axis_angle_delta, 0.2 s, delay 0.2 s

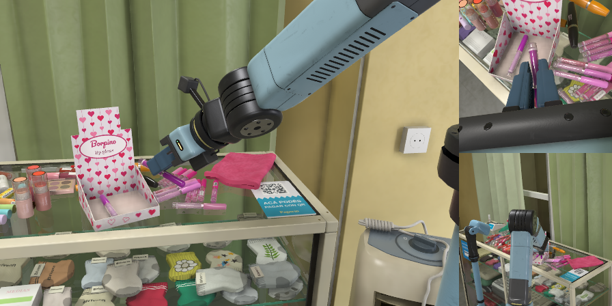R 244 707 1080, -4 80 -60, 100 4 -1, 11. Camera -214 253 1324, 79 52 -33, 56 -83 3

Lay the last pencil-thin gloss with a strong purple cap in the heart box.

position: -1.6 2.4 -0.2; rotation: -0.34 0.09 -0.94 17.7; gripper: 0.0
